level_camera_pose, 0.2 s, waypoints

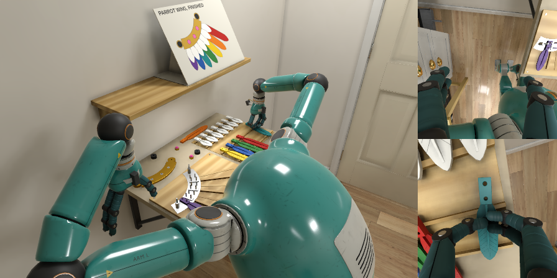R 235 758 1323, -2 100 2, 75 1 66, 0, tips 0 -8 130, 12 7 132, -12 7 131. L -203 539 530, 0 100 0, 58 0 82, 126, tips 0 75 145, 12 -74 147, -12 -74 147. Base. Camera 774, -1 53 85, 100 2 0
R559690581498600502575501566000t500500500i500500500m500500500 L449635383500600500558500582126t500500500i500500500m500500500 B500500500

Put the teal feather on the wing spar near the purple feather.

Rt500504496i500496496m500497497
